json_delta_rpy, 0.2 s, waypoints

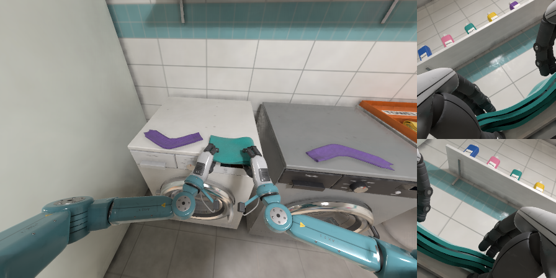R 580 -75 19, 83 33 -45, 47 -1 88, 34, tips 15 22 124, 21 71 125, 4 71 126. L 576 43 16, 85 -28 -45, -47 1 -88, 26, tips 15 -26 124, 21 -66 126, 4 -67 125. Base. Head 9 40. Camera 192 13 427, 76 11 -65, 15 -99 0

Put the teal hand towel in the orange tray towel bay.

{"right": {"position": {"x": 0.6, "y": -0.1, "z": 0.6}, "rotation": {"roll": -0.1, "pitch": 0.0, "yaw": 0.0}, "grip": 0.27, "thumb": {"thumb_x": 0.0, "thumb_y": 4.0, "thumb_z": 0.0}, "index": {"index_x": 0.0, "index_y": -5.1, "index_z": 0.0}, "middle": {"middle_x": 0.0, "middle_y": -6.1, "middle_z": 0.0}}, "left": {"position": {"x": -0.7, "y": -1.1, "z": 1.0}, "grip": 0.19, "thumb": {"thumb_x": 0.0, "thumb_y": -2.4, "thumb_z": 0.0}, "index": {"index_x": 0.0, "index_y": 5.0, "index_z": -0.1}, "middle": {"middle_x": 0.0, "middle_y": 5.0, "middle_z": 0.0}}, "base": {"forward": 0.2, "left": 0.0, "turn_left": 0.0}, "head": {"pan": -0.1, "tilt": 0.0}}
